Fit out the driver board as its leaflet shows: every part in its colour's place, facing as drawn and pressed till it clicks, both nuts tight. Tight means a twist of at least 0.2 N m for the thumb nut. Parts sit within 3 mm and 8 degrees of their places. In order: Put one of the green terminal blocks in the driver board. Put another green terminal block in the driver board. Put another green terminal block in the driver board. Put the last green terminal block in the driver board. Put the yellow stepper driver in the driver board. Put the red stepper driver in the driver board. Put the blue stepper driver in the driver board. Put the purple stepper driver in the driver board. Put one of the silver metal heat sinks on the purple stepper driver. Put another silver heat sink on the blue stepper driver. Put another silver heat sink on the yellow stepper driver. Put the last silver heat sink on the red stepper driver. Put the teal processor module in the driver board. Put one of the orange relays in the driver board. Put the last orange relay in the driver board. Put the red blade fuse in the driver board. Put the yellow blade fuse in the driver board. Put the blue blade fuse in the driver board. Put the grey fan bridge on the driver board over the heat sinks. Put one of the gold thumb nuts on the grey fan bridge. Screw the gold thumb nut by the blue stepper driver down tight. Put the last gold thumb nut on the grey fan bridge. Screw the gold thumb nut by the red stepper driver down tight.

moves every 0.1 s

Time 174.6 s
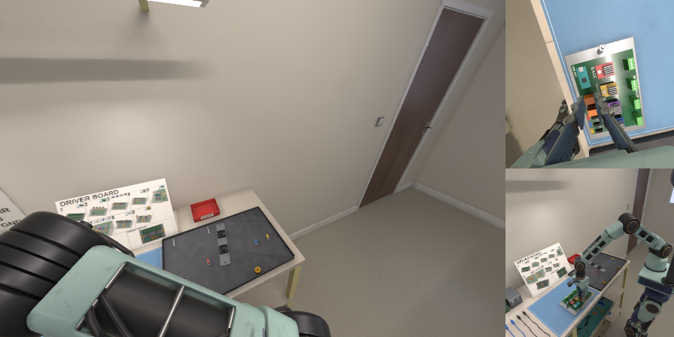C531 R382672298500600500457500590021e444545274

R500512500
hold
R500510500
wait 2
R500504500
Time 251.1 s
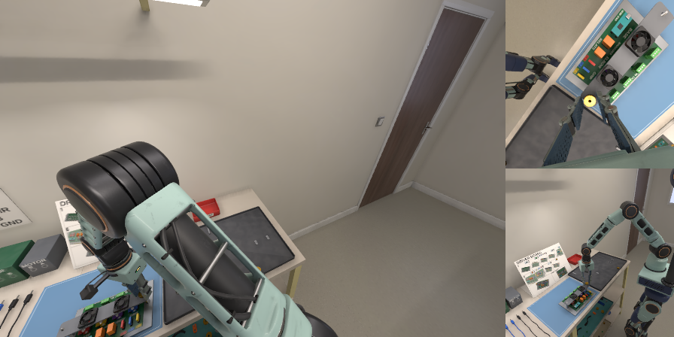C531 R405663321500600501400500508031e461531293

R500500500500447500500e509501520
R500500500499447499500
R501500501499447499500
R500500500500448500500
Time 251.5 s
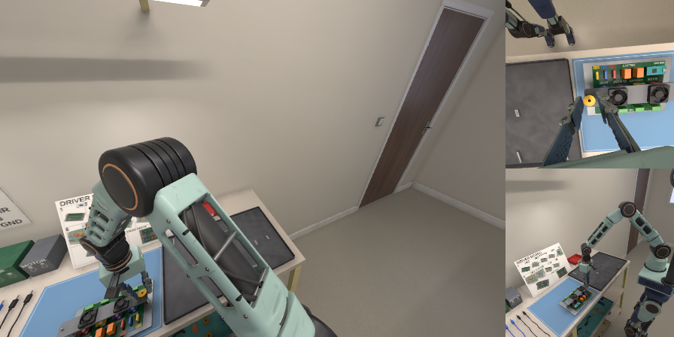C531 R405663321501600500419501442031e464532301

R500500499500447500500
R500500500500448500500
R500500501500447500500
R501500500500447500500
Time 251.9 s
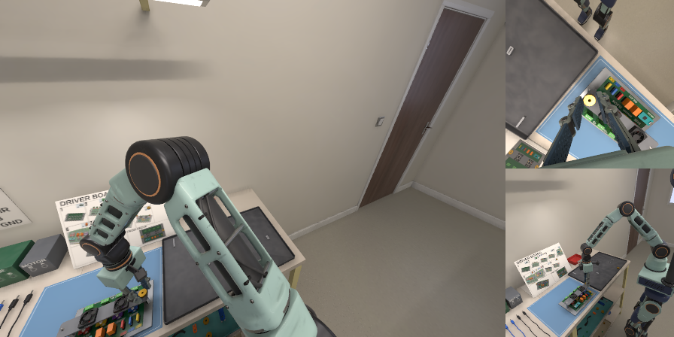C531 R405663321500600501485501401031e468533308

R500501500500447500500
R500501500500448499500
R500500500500447499500
R500500500500446500500
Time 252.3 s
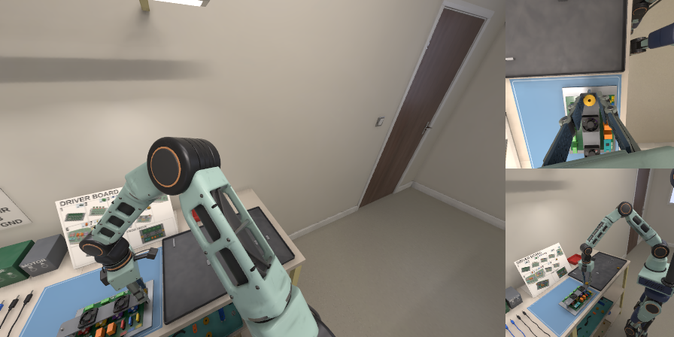C531 R405663321501600501569500428032e471536315

R500500501500448500500
R500500500499447500500
R500500500500447500500
R500500500500447500500
